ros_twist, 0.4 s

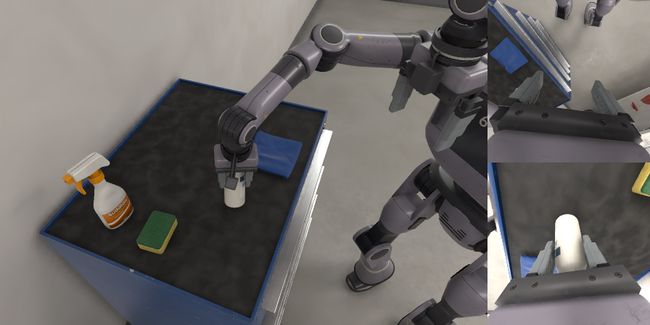R 597 -266 958, 3 -14 -99, 95 -31 7, 53. L 338 -49 1228, 0 0 -100, 0 100 0, 94. Camera 756 214 1595, -24 -62 -75, -92 39 -3

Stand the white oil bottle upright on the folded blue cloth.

right_twist: {linear: {x: -0.065, y: -0.044, z: 0.002}, angular: {x: -0.46, y: 0.29, z: 0.13}}
right_gripper: {position: 0.045}
left_twist: {linear: {x: 0.000, y: 0.000, z: 0.000}, angular: {x: 0.00, y: 0.00, z: 0.00}}
left_gripper: {position: 0.094}
